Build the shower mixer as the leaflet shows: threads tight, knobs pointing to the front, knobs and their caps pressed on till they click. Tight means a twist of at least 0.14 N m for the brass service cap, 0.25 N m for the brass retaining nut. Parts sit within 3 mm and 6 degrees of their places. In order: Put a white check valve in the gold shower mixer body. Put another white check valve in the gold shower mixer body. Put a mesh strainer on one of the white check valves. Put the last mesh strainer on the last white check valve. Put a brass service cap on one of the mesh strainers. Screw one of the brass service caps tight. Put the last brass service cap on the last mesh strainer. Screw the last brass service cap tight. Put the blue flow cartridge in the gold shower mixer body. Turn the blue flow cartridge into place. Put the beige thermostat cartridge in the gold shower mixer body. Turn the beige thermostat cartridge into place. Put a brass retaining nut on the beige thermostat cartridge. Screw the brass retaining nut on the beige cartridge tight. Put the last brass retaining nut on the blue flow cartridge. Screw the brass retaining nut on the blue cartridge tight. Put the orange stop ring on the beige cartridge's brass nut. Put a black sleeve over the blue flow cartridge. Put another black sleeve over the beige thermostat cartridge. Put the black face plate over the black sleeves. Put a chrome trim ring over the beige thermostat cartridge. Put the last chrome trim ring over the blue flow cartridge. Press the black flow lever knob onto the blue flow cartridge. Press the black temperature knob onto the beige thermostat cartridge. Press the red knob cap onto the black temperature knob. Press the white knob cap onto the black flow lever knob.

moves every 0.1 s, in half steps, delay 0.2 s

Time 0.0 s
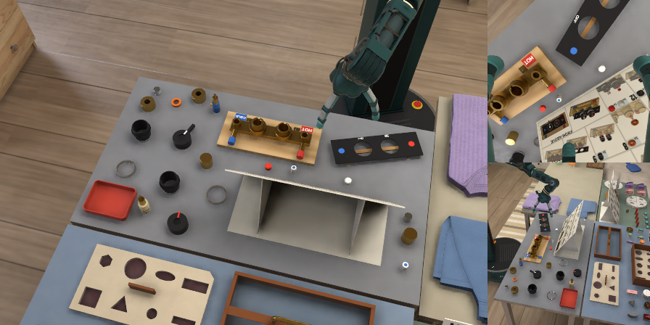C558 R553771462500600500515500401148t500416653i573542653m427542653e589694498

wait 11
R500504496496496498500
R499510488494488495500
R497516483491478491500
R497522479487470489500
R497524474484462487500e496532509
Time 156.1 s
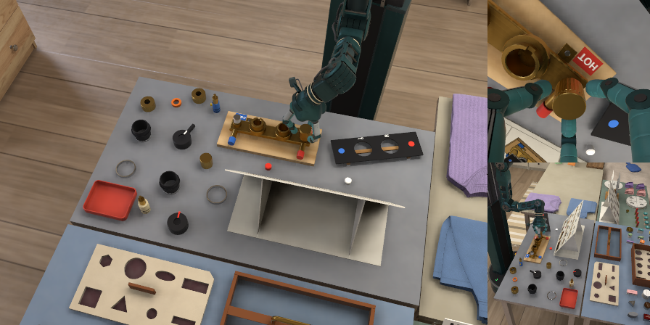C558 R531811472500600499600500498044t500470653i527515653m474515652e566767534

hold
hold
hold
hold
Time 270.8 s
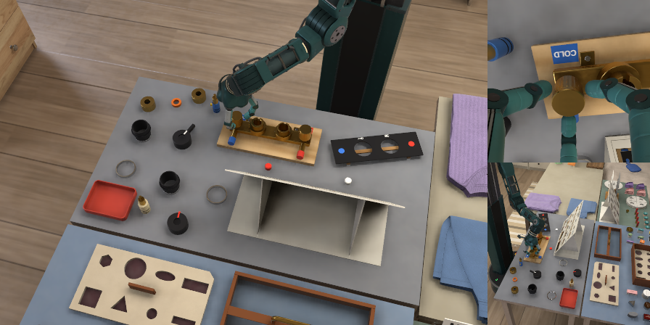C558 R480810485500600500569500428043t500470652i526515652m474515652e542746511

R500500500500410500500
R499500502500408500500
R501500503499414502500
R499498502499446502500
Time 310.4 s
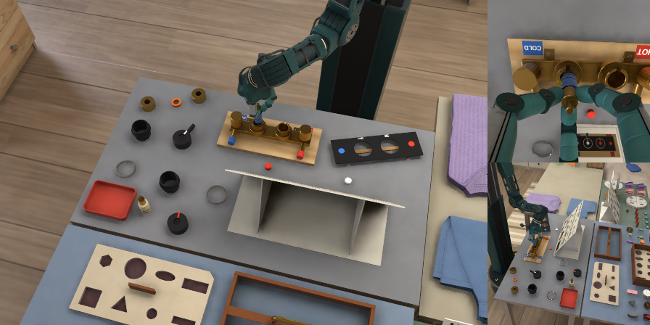C558 R496796480503600505574502432011t500485652i515508652m491505651e551748514

R498502499502500501500i482492490
R496504498504500500500i482492490m511494493
R496506498i482492490
R498508499i482492490
R500510500i482492490
R500510500i482492490
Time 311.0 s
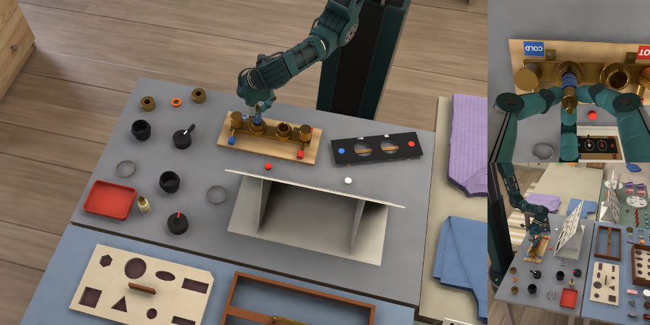C558 R495797480503600507574503432011t500485652i515508652m491505651e550748513

R500508500i482492490
R502508501i482492490m511494494
R500510500i482492490m511494494
R500510500i482492490m511494494
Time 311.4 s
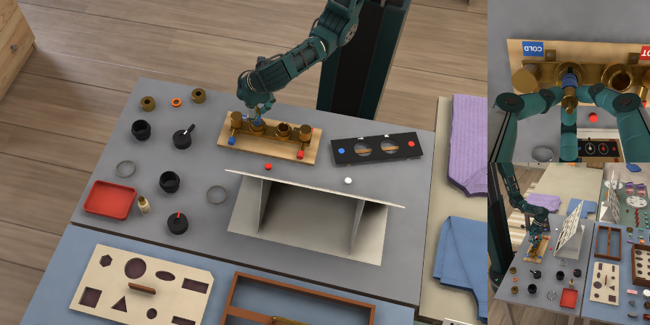C558 R495799480503600507574503433011t500485652i515508652m491505651e550748513

R498508499i482492490
R500508500i482492490
R500510500i482492490
R500510500i482492490m511494494
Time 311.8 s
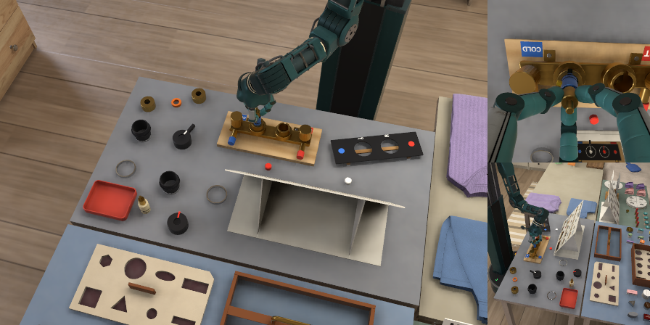C558 R495801480503600507574503433011t500485652i515508652m491505651e550748513

R500508500i482492490m511494494
R500506500i482492490m511494494
R500508500i482492490m511494494
R500508500i482492490m511494494
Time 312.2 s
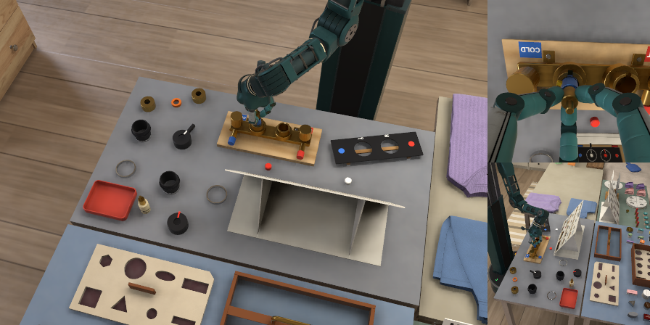C558 R495803480503600507574503432011t500485652i515508652m491505651e550748513

Ri482492490m511494494
Ri481492490m511495494
Ri481492490m511495494
Ri481493490m511495494
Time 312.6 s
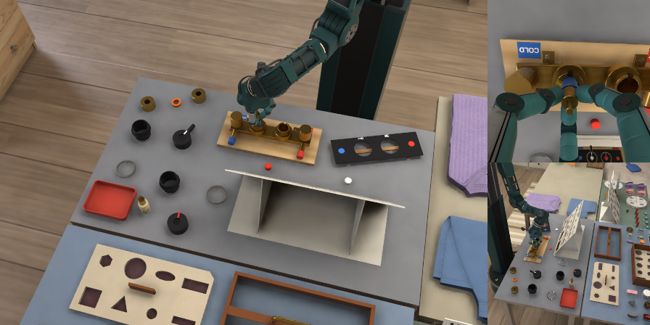C558 R495804480503600507574503432011t500485652i515508652m491505652e550748513

R500502500t500510495i486494492m508496495
Rt500503499i495498498m503499499
Rt500499500i501500500m499500500
Rt500498500m499501500
Rt500498500i501501500m498501500
Rt500498500i501501500m498501500
Rt500494500i505503500m493504500
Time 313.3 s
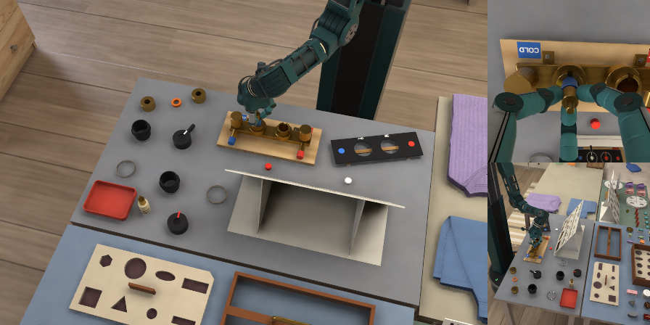C558 R495804480503600507574503432015t500483652i516509652m490506652e550748513

Rt500495500m492505500
Rm493504501
Ri501500500
R500500500499498502500i499499500m498501501
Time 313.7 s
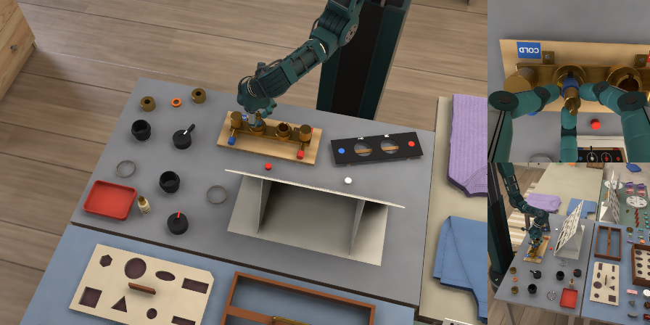C558 R495804480503600507574503432025t500478652i520511652m485509652e550748513

R501500503496488503500
R503500504492478503500
R502500505490472502500
R504500506490468502500
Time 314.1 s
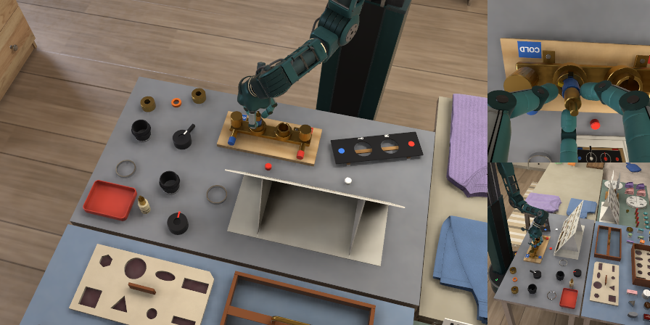C558 R495804480502600506576503435029t500477652i520512652m481511653e551748514

R503500504493452501500
R502500501497434501500
R500500500500424500500
R499500502500422500500
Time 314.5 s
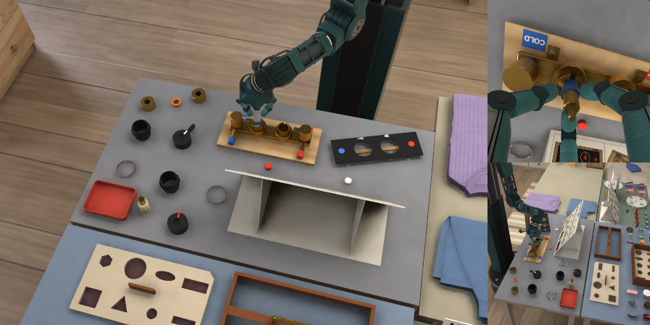C558 R495804481500600500590500456029t500477652i520511652m481511653e557750521

R499500502500422500500
R500500500500428500500
R498500499499454502500
hold
